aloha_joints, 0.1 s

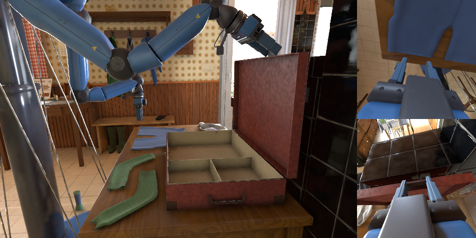R joints 1 45 81 1 -71 -1, 826 -227 440, 83 0 -56, 0 -100 0, 50. L joints 31 -11 117 0 -106 -31, 321 358 101, 0 0 -100, 0 -100 0, 50. Torso joints 712. Base. Camera 502 -858 388, 5 97 -24, 100 -6 -2
[0.537, -0.199, 2.045, 0.002, -1.849, -0.539, 0.53, 0.019, 0.789, 1.418, 0.018, -1.232, -0.018, 0.53, 0.712, 0.000, 0.000, 0.000]

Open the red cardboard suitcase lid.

[0.539, -0.200, 2.046, 0.002, -1.849, -0.541, 0.53, 0.020, 0.799, 1.393, 0.019, -1.202, -0.022, 0.42, 0.713, 0.000, 0.000, 0.000]
